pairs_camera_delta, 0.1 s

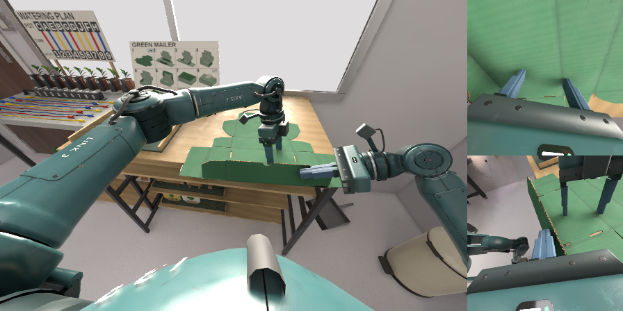R 189 47 411, -84 19 51, 28 -65 71, 0. L 139 -8 525, 22 79 56, 50 -59 64, 76. Base. Head 8 43. Camera 369, 0 -73 -68

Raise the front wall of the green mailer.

R: position x=+4 y=-5 z=+8 rotation rx=+0.0 ry=-0.9 rz=-0.5 | L: position x=+0 y=+7 z=+7 rotation rx=-0.2 ry=-0.1 rz=+0.2 | base forward=+0 left=+0 turn_left=+0.0 | head pan=-0.1 tilt=-0.1
